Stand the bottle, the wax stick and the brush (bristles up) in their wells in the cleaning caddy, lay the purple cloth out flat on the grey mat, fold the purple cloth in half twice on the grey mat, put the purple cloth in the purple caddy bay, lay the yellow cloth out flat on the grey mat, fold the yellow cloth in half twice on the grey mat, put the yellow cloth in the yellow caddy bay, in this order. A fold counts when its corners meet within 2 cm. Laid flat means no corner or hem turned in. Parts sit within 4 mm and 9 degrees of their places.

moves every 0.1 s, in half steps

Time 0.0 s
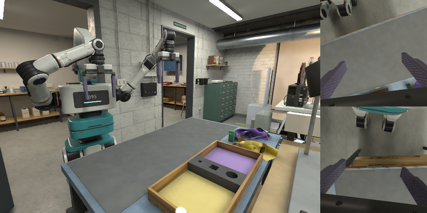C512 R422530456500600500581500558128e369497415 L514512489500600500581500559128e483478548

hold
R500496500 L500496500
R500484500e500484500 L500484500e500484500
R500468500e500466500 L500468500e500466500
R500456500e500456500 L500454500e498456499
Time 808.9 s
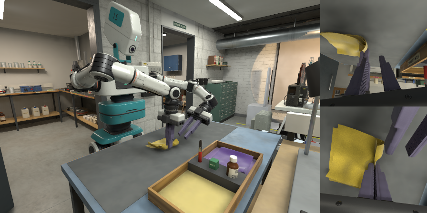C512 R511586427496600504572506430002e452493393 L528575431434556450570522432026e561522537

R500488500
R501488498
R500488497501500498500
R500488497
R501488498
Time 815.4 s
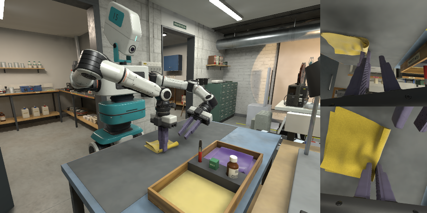C512 R504588421500600500570500428010e444491387 L528575431434556450570522432026e561522537

hold
R500500500
hold
R500500500500500500497
hold
R500500500
hold
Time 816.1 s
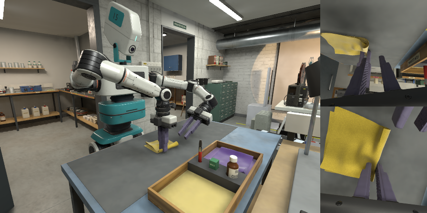C512 R504588421500600500570500428012e444491387 L528575431434556450570522432026e561522537

hold
R500500500500500500496
R501502498
R501504498500500500497
hold
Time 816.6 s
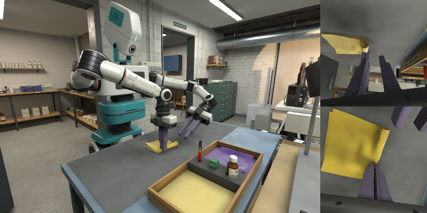C512 R504588421500600500570500428003e444491387 L528575431434556450570521432026e561522537

R500504500500500500505
hold
hold
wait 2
R500500500500500500497
hold
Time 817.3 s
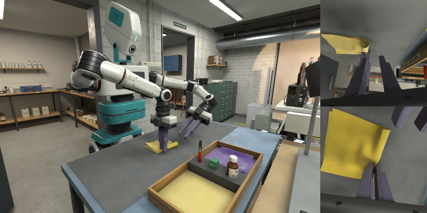C512 R504589421500600500570500428007e444491387 L528575431434556450570522432026e561522537

hold
R500500500500500500509
R500500500500500500497
hold
R500500500500500500497
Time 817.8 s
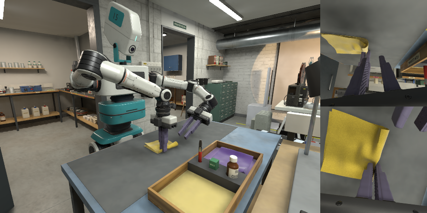C512 R504589421500600500570500428006e444491387 L528575431434556450570522432026e561522537

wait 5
R500500500500500500506
hold
hold
R500500497 L502498501500500500540
R499500494500502500500 L503496503500500500540
R500496490 L505492507500500500540
